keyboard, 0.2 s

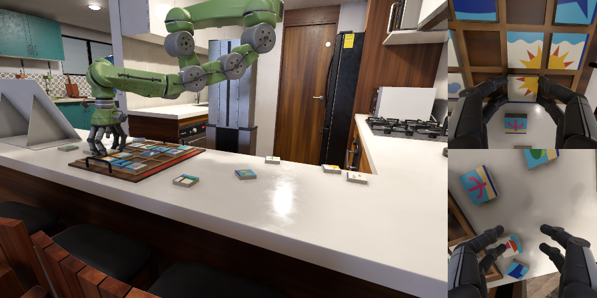R -482 212 1003, 1 100 0, -71 1 70, 60, tips 18 -38 147, 18 38 146, -18 38 147, -18 -37 147. L -403 238 829, -1 100 0, -43 -1 -90, 47, tips 18 32 146, 18 -31 146, -18 -31 146, -18 32 147. Base. Camera 1225, 1 26 97, 100 -2 0

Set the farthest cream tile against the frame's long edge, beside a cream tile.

L> d1 x15
